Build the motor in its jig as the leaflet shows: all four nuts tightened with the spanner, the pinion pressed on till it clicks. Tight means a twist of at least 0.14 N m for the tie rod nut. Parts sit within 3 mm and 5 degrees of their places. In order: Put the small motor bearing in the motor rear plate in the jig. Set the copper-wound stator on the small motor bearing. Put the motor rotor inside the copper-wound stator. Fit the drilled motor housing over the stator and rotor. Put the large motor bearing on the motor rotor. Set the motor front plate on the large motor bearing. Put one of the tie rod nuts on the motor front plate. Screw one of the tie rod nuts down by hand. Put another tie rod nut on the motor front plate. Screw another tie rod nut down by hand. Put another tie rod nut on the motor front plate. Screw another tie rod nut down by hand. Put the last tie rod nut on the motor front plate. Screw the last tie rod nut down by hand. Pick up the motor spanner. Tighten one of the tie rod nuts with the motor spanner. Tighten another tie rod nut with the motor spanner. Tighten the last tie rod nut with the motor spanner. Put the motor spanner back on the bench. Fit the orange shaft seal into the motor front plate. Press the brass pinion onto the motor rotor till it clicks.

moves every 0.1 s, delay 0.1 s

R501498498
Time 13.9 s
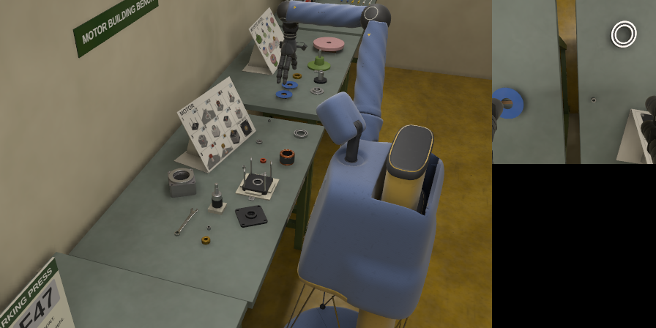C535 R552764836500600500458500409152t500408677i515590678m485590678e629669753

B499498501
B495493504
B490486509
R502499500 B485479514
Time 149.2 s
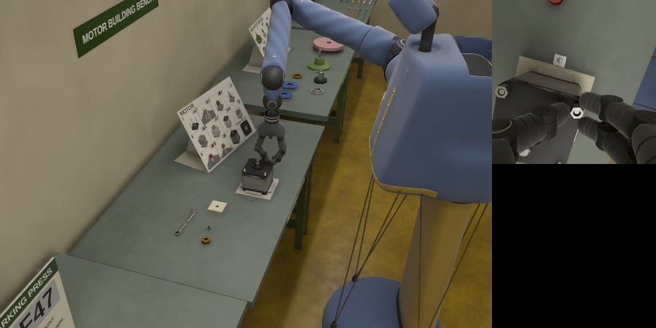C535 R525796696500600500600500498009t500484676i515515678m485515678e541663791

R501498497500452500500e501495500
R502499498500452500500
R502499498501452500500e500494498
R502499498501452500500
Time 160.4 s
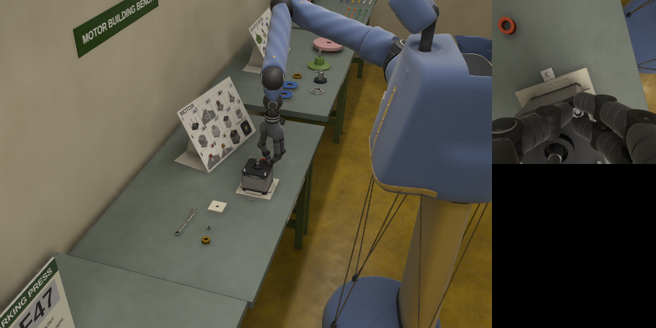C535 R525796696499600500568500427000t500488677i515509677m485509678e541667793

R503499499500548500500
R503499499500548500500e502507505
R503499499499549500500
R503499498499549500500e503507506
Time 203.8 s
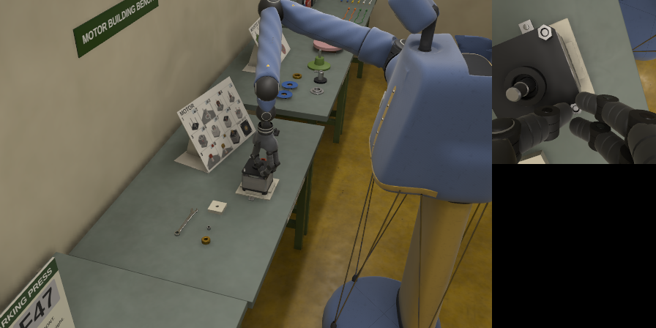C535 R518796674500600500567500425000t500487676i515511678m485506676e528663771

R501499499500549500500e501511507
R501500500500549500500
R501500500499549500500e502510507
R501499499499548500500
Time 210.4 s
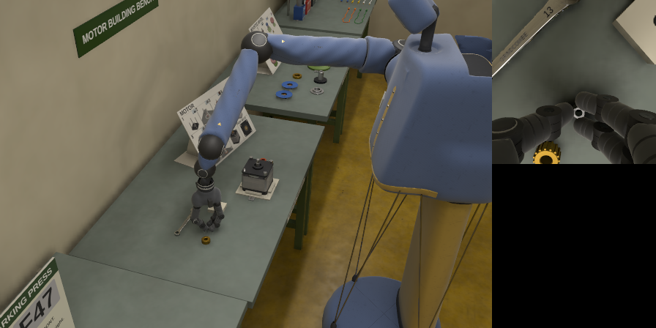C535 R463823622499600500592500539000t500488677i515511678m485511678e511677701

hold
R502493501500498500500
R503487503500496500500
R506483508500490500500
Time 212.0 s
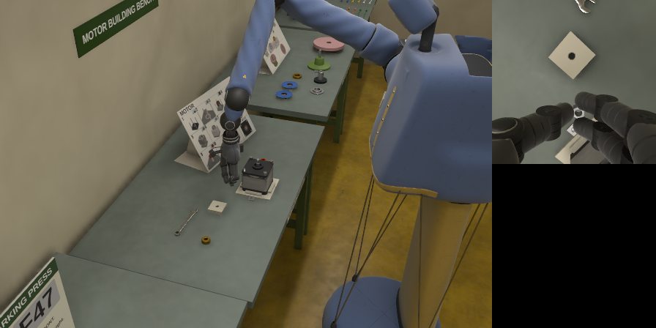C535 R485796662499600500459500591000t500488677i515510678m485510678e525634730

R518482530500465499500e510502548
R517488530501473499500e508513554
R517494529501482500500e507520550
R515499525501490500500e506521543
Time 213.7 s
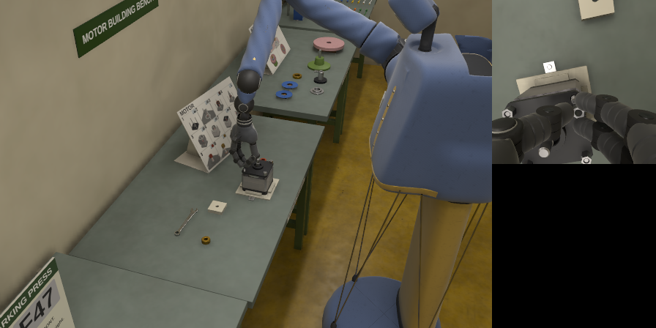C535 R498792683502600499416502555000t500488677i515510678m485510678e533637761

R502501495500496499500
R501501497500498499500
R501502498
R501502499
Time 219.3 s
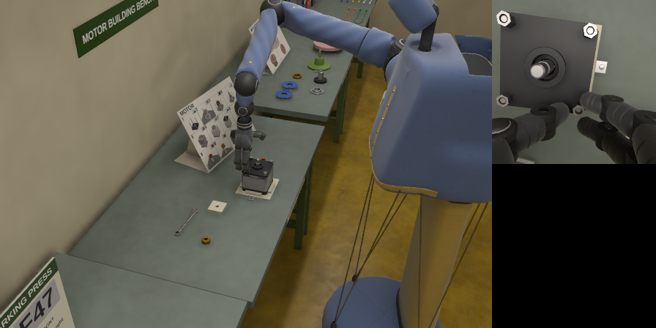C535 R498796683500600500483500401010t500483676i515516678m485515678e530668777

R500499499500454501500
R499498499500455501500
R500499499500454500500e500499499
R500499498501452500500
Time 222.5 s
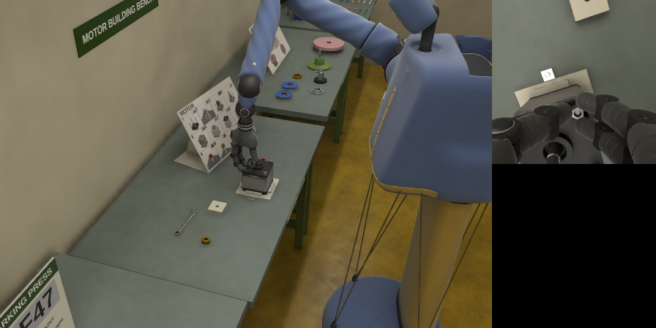C535 R498796681500600500429500570002t500487677i515510678m485512678e531641760

R499499498500549500500t500503498i500498499m500498499
R499499498500550500500t500505498e498516509
R499499499500550500500t500506498i500497499m500497499
R499499500500551500500
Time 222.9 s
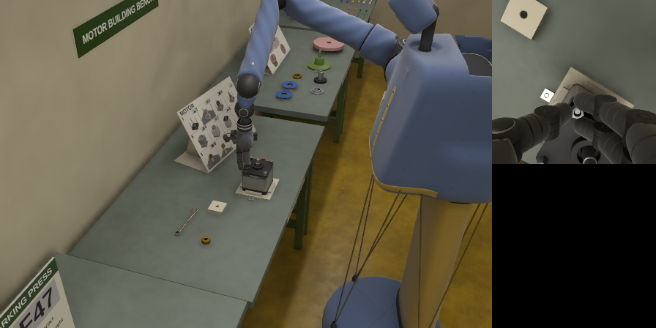C535 R498796681500600500494500600000t500487677i515509678m485511678e530648765

R499499500500551500500t500505498e499516510
R499499500500550500500
R500499500500550499500
R500499501500550499500e499516507
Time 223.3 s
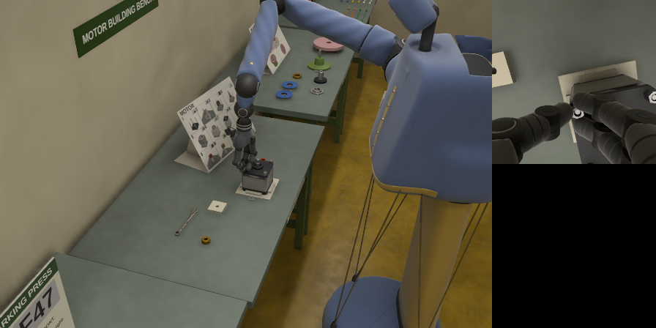C535 R497796681500600499563501577000t500487677i515508678m485511678e530654769

R500499501500551500500
R501499501501551500500e500513508
R501499501500550500500
R501499501500549500500
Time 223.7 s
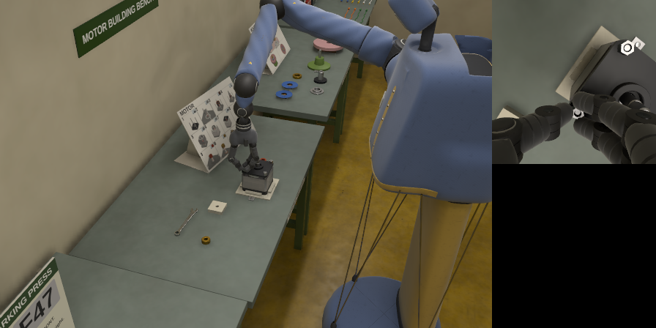C535 R497796682500600500599500513000t500488677i515508678m485511678e530660772

R502499501500547500500e500510504
R502499500500545499500e500500500
R502498500500546499500
R502498500500547500500
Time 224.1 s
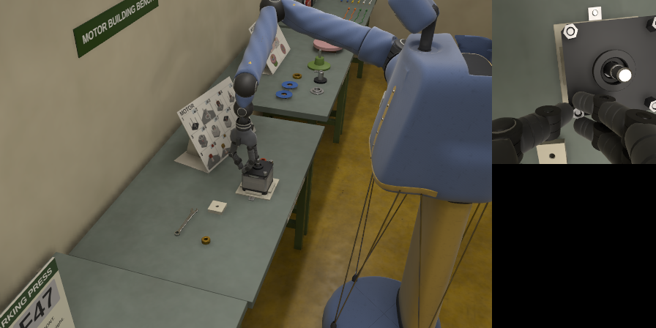C535 R497796682500600500584500446000t500488676i515508678m485511678e530663774

R502499500500548500500e501512507
R502499500500548500500
R502499499500548500500
R503499498500549499500e500513505
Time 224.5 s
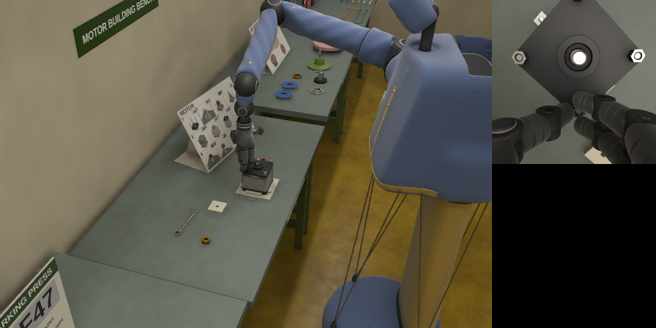C535 R497796683500600500529500404000t500489676i515508678m485511678e530668777

R502499498500548499500
R502499498500548500500
R502499498500548500500e501511505
R502499498500548500500
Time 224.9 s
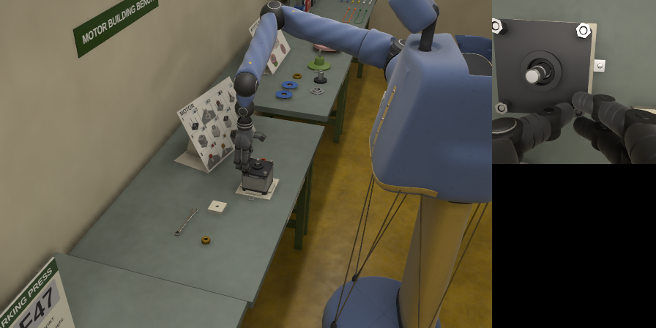C535 R498796683500600500459500409000t500488676i515507678m485510678e530673779

R501499497500549500500
R500499497500549500500e500513504
R500499498500541500500
R500498498500522500500
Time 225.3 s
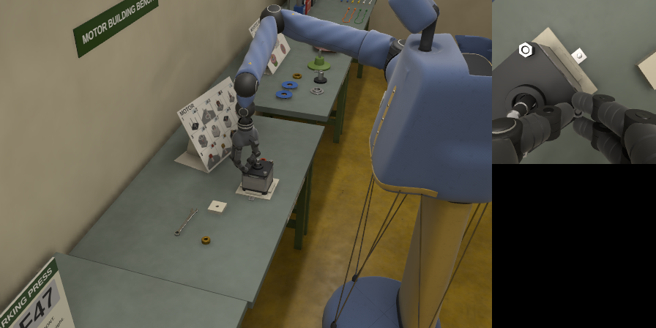C535 R499796682500600500409500458000t500488676i515507677m485510678e530678779

R500499499500507500500
hold
hold
R500498499500496501500t500503499e501492500
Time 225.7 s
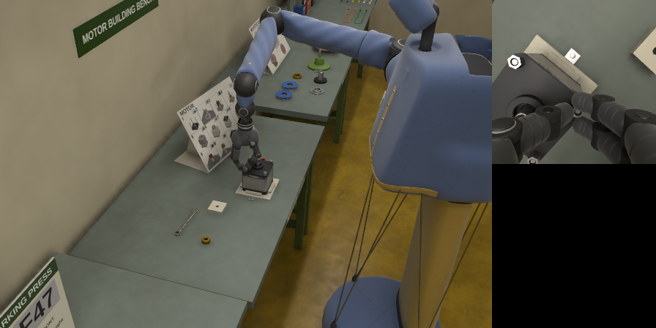C535 R499796682500600500405500470000t500488676i515507677m485510678e530679780

R500497499500489501500t500501499i500502500m500501499e501481497
R499496500500477500500t500497500i500506501m500504500e501476495
R499497500500465500500t500496500i500508500m500505500e501481496
R499498500500458501500i500507501m500505501
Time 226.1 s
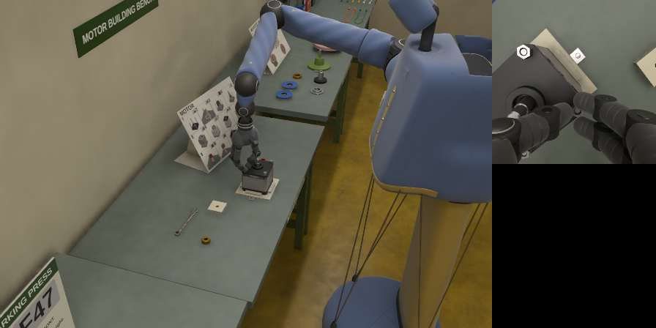C535 R498796682500600500414500448002t500486676i515510678m485512677e530672778

R500499500500455501500i500504500
R500499500501453500500e500490497
R500498500501452500500
R500498499500452500500e500489494
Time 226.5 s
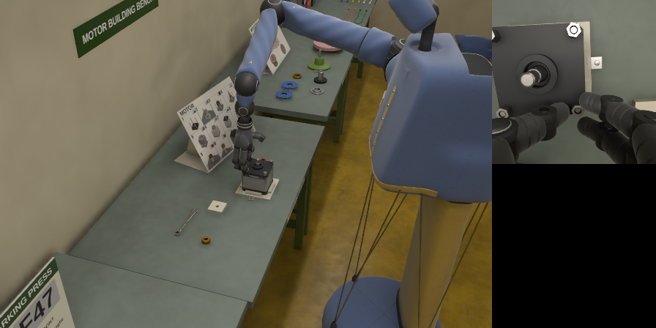C535 R498796683500600500466500406009t500484676i515515678m485515678e530667777

R499498499500452500500
R499498499500454501500
R500499498500455501500e500500499
R500499498501454500500
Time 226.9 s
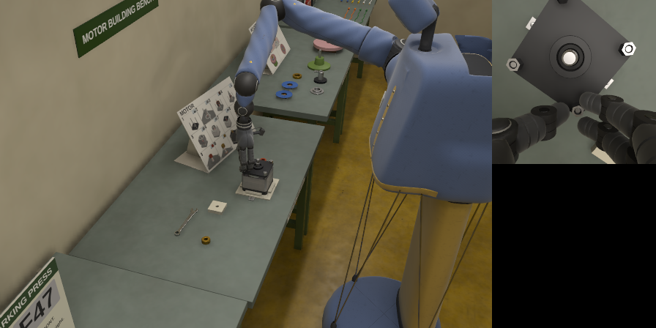C535 R497796683500600500534500406009t500484676i515515678m485515678e531662775

R499499498501453500500
R499498497500451500500e500489495
R501499497500450500500
R501499497500450501500e500488493
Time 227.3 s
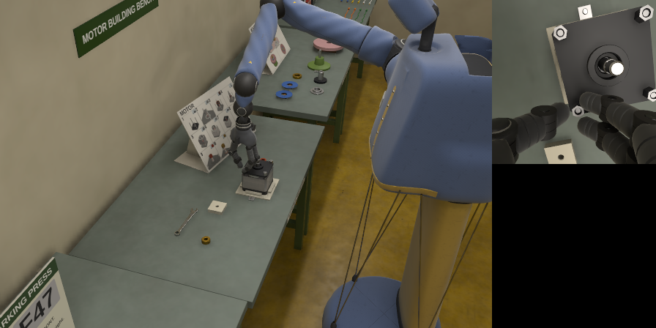C535 R497796682500600500587500451009t500484677i515515678m485515678e530659772

R501499498500450501500
R501498498500450501500
R501499497500450500500e500487492
R501498497501450500500
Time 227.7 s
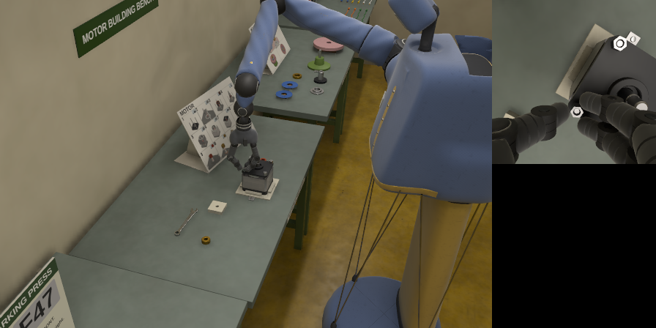C535 R497796682500600500597500523009t500484676i515515678m485515678e530654769

R502498497501450500500
R502499498500450500500e501488493
R502499498500450501500
R502499499500450501500
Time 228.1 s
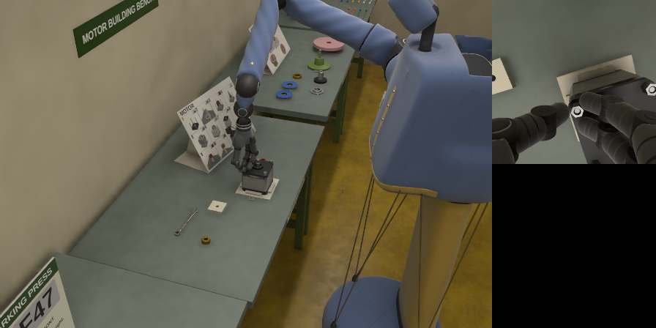C535 R497796681500600500563500577009t500484676i515515678m485515678e530648764

R502498499500450500500e501487491
R503498499500450500500
R503498498500450500500
R503499499500450500500e502487489
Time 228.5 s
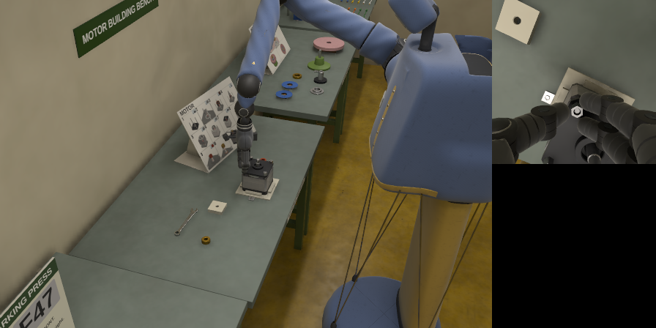C535 R498796681500600500485500599009t500484676i515515678m485515678e531641760

R502500499500450500500
R502500500500450501500
R502500501500456500500
R501500500500475500500e500494493
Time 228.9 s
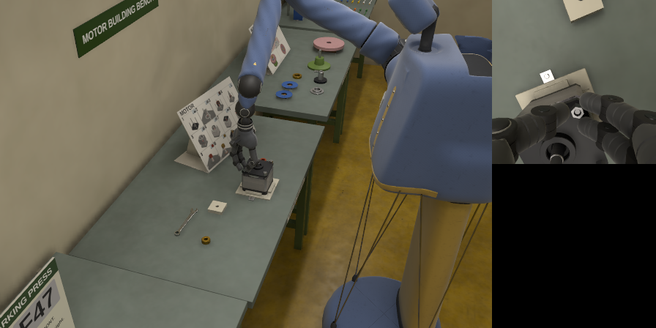C535 R498796681500600500422500563009t500484676i515515678m485515678e531635755

hold
hold
hold
R502498499500502500500t500505500i500495500m500495500e498509505
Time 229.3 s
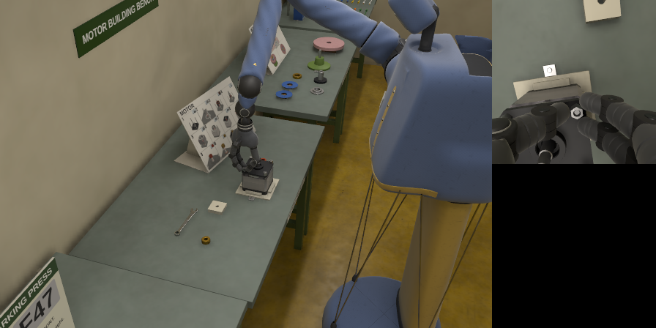C535 R498796681500600500414500552009t500484676i515515678m485515678e532633753

R502499499500507500500e497517513
R501499498500523500500t500505500m500495500e497524520
R499499498500539500500t500502500i500495500m500494500
R499499499500547500500i500499500m500499500
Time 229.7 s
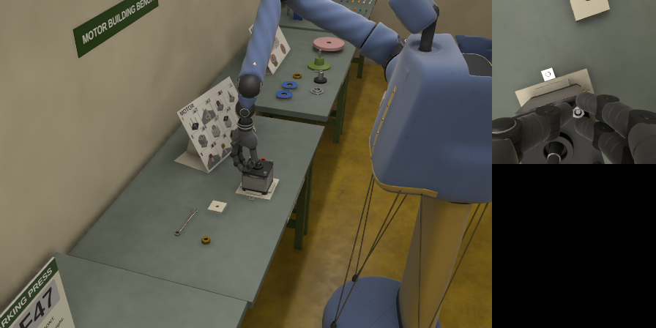C535 R499796681500600500429500570001t500487677i515511678m485511679e531638758

R499499498500549500500t500504498i500498499m500497498
R500500498500550500500t500505498e497516509
R499499499500551500500
R499499500500550500500t500505498i500498499m500497499
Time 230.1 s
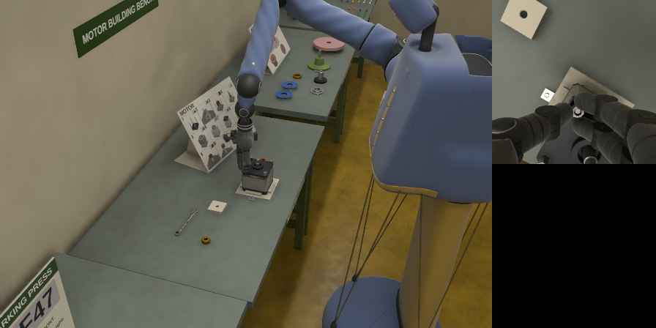C535 R498796681500600499494500600000t500487677i515510678m485509678e530645763

R499499500500550500500e499517509
R499499500500551499500
R500499501500550499500
R500499501500550500500e499515508
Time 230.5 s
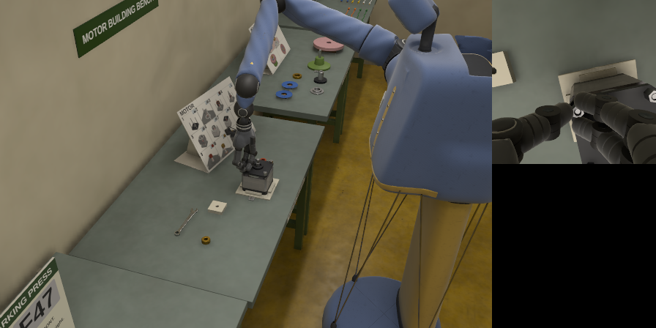C535 R497796681500600499564500577000t500488677i515509677m485509678e530652767

R500499501501551500500
R501499501501550500500
R501500501500550500500e500515508
R502499501500550500500
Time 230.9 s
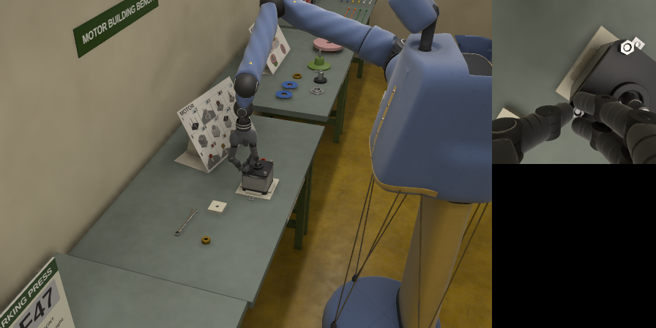C535 R497796682500600500599500513000t500488677i515509677m485508677e530658771

R502499501500549499500
R502500501500548499500e500514507
R503500500500547500500e500506502
R503499500500546500500e501503503
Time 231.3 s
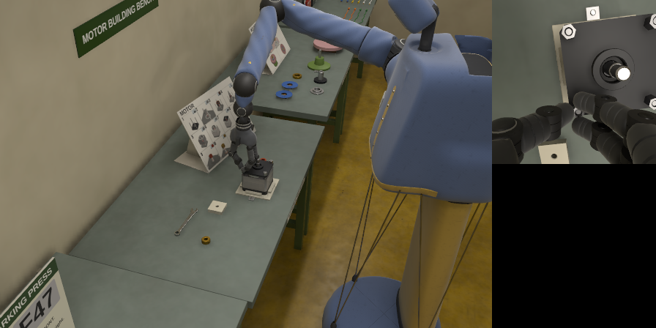C535 R497796682500600500583500444000t500489676i515508677m485509678e530663774

R503499499500545500500
R503499499500546500500e500511505
R503500499500548499500
R503500499500548499500e500513505
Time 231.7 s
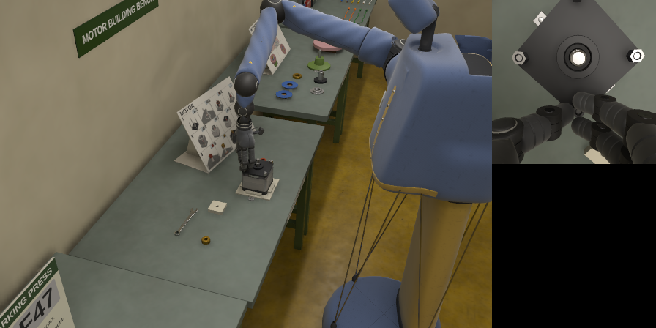C535 R497796683499600500529500404000t500489676i515508677m485508677e530666776

R503500498500548500500
R503500497500548500500e500513505
R502500497500549500500
R502499497500549500500e500512504
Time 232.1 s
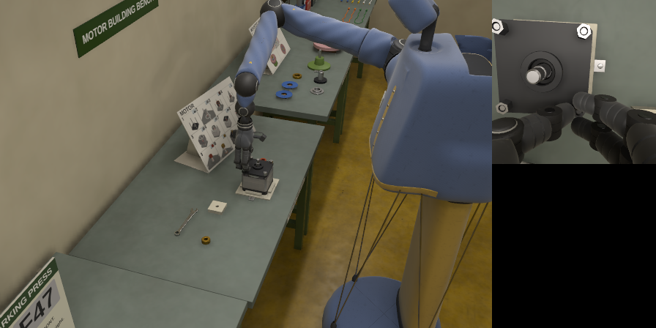C535 R498796683500600500459500409000t500489676i515508677m485508677e530671778

R501499497500548500500
R501500497500548500500e500513504
R500500498500541500500
R500500498500522500500
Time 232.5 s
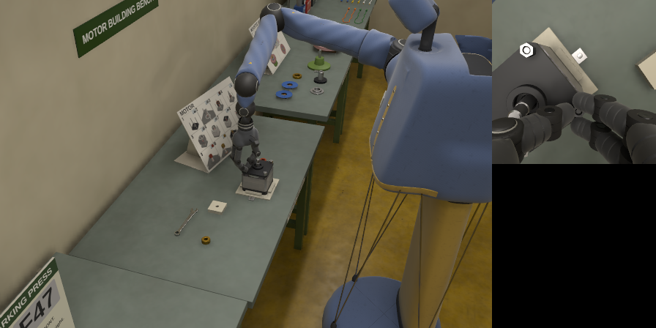C535 R499796682500600500409500458000t500489676i515508677m485507677e530675779

R500499499500507500500
hold
hold
R500498499500495501500e501491499
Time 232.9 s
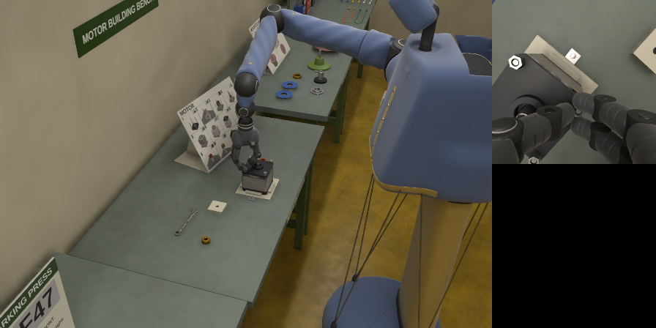C535 R499796682501600500405501470000t500489676i515508677m485507677e530677779

R499497499500489501500t500499500i500504501m500503501e501481497
R499497500500477500500t500495500i500507501m500508501e501477495
R498498500500466500500t500493500i500509501m500510501
R498499500500459501500t500494500i500508501e501488497
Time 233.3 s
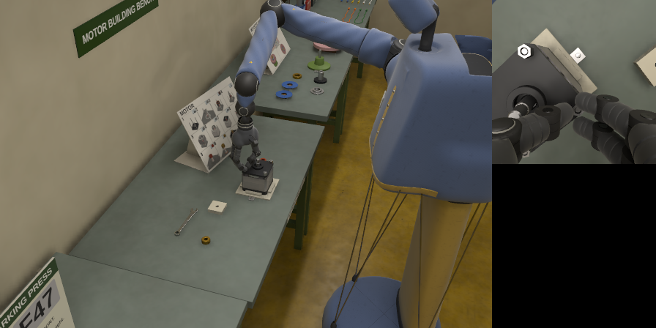C535 R499796682500600500411500454000t500488676i515510677m485510678e530670778

R498498499500455501500i500504501
R499497498500452500500
R499499498501453500500e499490494
R498499498501455501500
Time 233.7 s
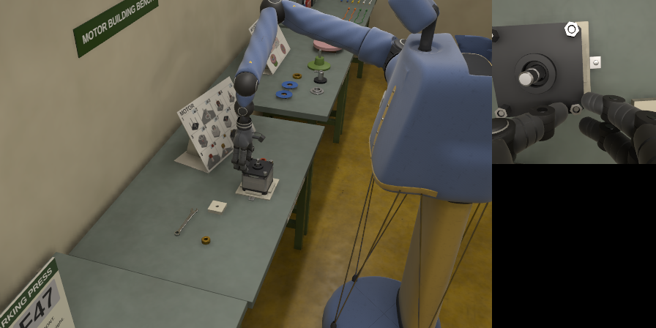C535 R498796682500600500465500406013t500482676i515517678m485517678e530666776

R499498497500456500500e499499497
R500498497500454500500
R501499497500453501500
R501499497500451501500e499490492
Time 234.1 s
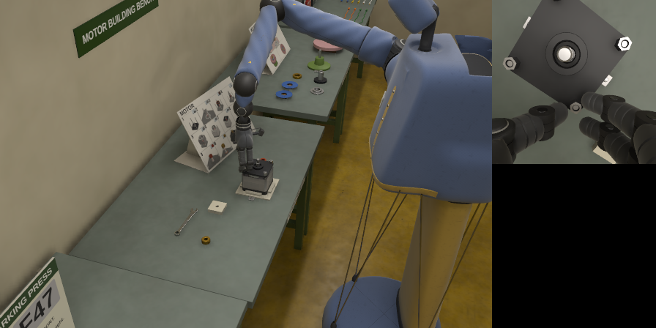C535 R497796682500600500532500405013t500482676i515517678m485517678e530663774

R502498497501451500500
R502498497501451500500e500486493
R502499497500452500500
R502499498500451500500
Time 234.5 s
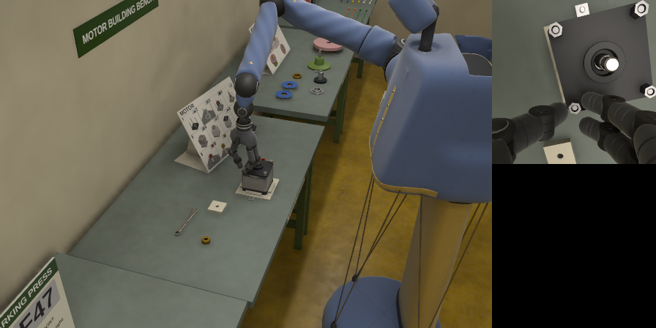C535 R497796681500600500587500450013t500482676i515517678m485517678e530657770

R503499499500451501500e501488494
R503499499500451501500
R502498498500451500500
R502499499500451500500e501488492
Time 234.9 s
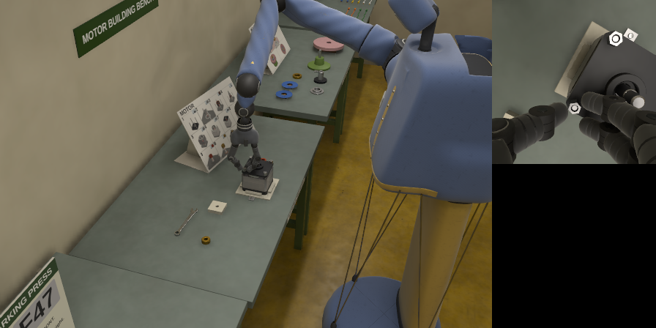C535 R498796681500600500598500520013t500482676i515517678m485517678e530651767

R502498499500451500500
R503498500500451501500
R503499500500451501500e501489492
R502499500500452500500
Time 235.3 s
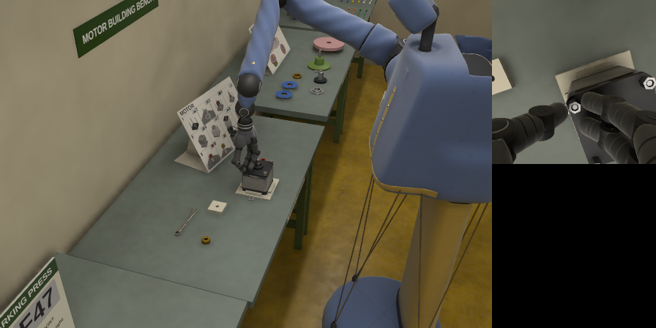C535 R498796681500600500559500581013t500482676i515517678m485517678e531646764

R502499500501452500500
R501499500500451501500e502487490
R501499501500451500500
R501500501500452500500
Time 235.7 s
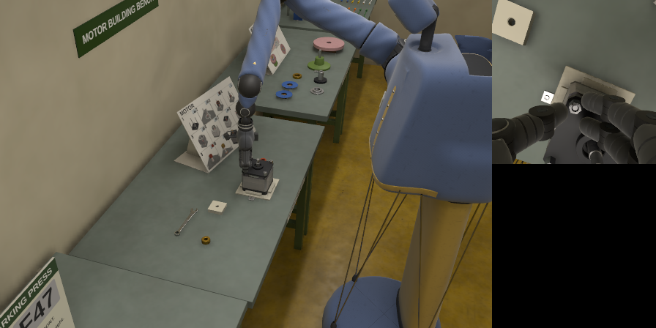C535 R499796682500600500491500600013t500482676i515517678m485517678e531639759

R501500500500467500500
R501500500500487500500
hold
hold
